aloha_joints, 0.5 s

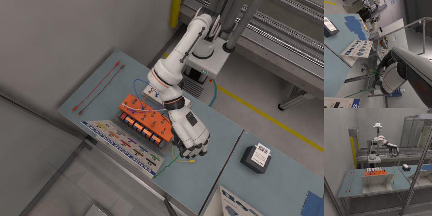R joints -4 36 42 -109 -81 110, 814 219 451, 50 17 -85, 7 97 23, 0, tips 25 51 155, 26 77 157, 10 64 88, -15 61 79, -31 60 72. Torso joints 525. Base. Camera 943 160 1113, -32 -14 -94, -53 85 5
[-0.066, 0.631, 0.725, -1.909, -1.413, 1.921, 0.00, 0.025, 0.051, 0.155, 0.026, 0.077, 0.157, 0.010, 0.064, 0.088, -0.015, 0.061, 0.079, -0.031, 0.060, 0.072, 0.525, 0.000, 0.000, 0.000]

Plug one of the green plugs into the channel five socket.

[-0.067, 0.629, 0.730, -1.909, -1.409, 1.918, 0.00, 0.027, 0.060, 0.150, 0.027, 0.070, 0.154, 0.009, 0.064, 0.089, -0.015, 0.061, 0.079, -0.031, 0.060, 0.072, 0.525, 0.000, 0.000, 0.000]
